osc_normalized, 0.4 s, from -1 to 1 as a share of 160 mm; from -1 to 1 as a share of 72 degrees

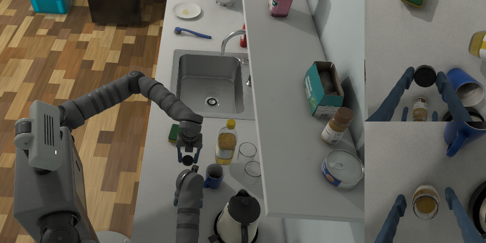R 496 -92 60, 6 16 -98, 94 -34 1, 87. L 540 78 119, 0 0 -100, 95 -31 0, 48. Camera 276 -660 1338, 19 60 -78, 96 -26 3

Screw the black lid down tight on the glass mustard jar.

[0.002, -0.001, -0.015, 0.055, -0.015, 0.000, -0.40, 0.000, 0.000, 0.000, 0.000, 0.000, 0.000, 0.37]
